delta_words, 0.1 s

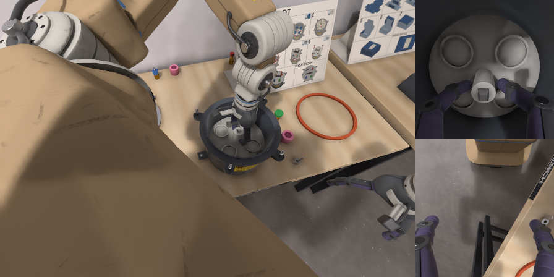R 363 458 72, 0 100 0, -57 0 82, 126, tips 0 -74 146, 0 74 147. L 96 488 299, 1 100 -1, -31 1 95, 35, tips 0 26 146, 0 -26 147. Base. Head 55 60. Camera 586, 0 87 50, 100 0 0

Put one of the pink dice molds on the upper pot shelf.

R right 0 tipaway 0 L right 1 open 7t500505500i500497500 B500500500
